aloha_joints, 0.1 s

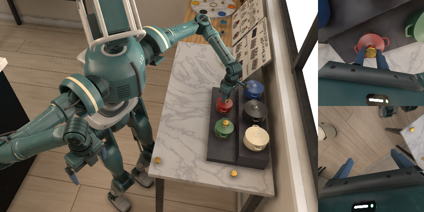R joints 46 92 -12 126 -67 116 -140, 274 -382 379, 0 0 -100, 0 100 0, 110. L joints 69 82 -87 105 82 -73 -162, 379 433 113, 0 0 -100, -10 -99 0, 31. Torso joints 457. Base. Camera 737 -598 1216, -41 52 -75, 78 63 1
[1.203, 1.426, -1.522, 1.832, 1.435, -1.282, -2.820, 0.28, 0.799, 1.607, -0.213, 2.197, -1.178, 2.019, -2.442, 1.00, 0.457, 0.000, 0.000, 0.000]

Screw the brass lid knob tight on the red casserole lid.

[1.199, 1.424, -1.526, 1.828, 1.432, -1.274, -2.829, 0.00, 0.799, 1.595, -0.207, 2.196, -1.181, 2.029, -2.436, 1.00, 0.456, 0.000, 0.000, 0.000]
